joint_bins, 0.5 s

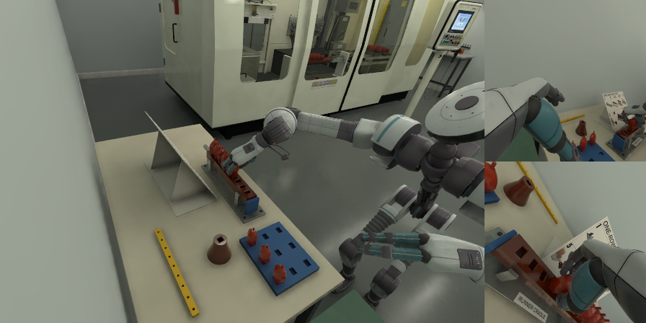R joints 99 70 -50 116 44 -94 27, 716 -489 136, -2 -48 -88, 100 -6 1, 38, tips 20 27 153, 34 86 155, 9 86 154. L joints 85 38 -14 118 76 -71 44, 710 103 322, 8 -76 -65, -89 24 -39, 119, tips 21 14 152, 30 -130 154, 6 -130 154. Torso joints 312. Base. Camera 1212 187 769, -50 -64 -58, -82 56 9

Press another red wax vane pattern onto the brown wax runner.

124 128 127 128 126 131 130 45 131 148 121 127 117 125 127 117 125 128 128 127 127 128 128 128 255 128 128 128 128 128 128 128 128 128 128 128 128 128
